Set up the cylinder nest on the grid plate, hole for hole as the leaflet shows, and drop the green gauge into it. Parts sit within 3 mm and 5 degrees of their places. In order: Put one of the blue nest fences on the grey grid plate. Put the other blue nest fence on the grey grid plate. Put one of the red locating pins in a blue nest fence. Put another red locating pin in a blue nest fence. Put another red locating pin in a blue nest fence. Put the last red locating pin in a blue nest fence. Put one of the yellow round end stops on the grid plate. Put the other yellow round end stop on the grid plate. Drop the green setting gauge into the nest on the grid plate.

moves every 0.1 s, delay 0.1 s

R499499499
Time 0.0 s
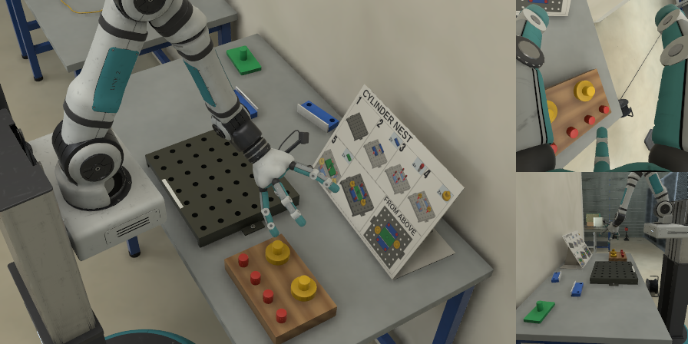C546 R524781502565563457444501417158t500410647i585472647m553573647r447573647l415472647e447649510

Ri502499499l498499499
Ri510497495l490497495
R500500499i519494490l481494490
Ri518494489l482494489
Ri517495487l483495487
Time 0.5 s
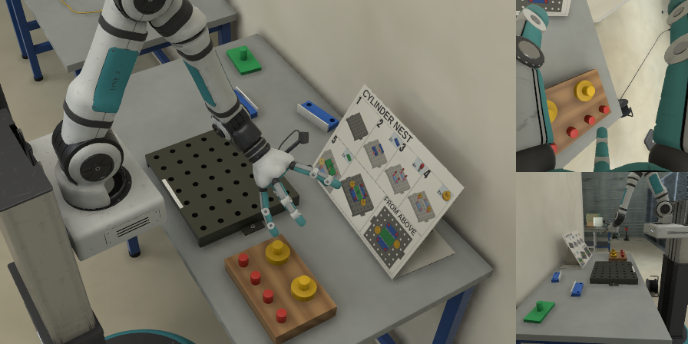C546 R524781502565563457444501417158t500410647i600467640m553573647r447573647l400467640e447649510

hold
Ri509497492l491497492
hold
Ri504499496l496499496
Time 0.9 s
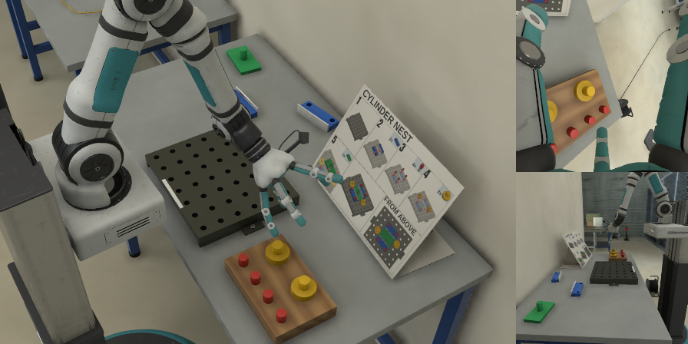C546 R524781502565563457444501417158t500410647i610464632m553573647r447573647l390464632e447649510

Ri502499498l498499498 B500504500
B501513500
B503525500
B504537500
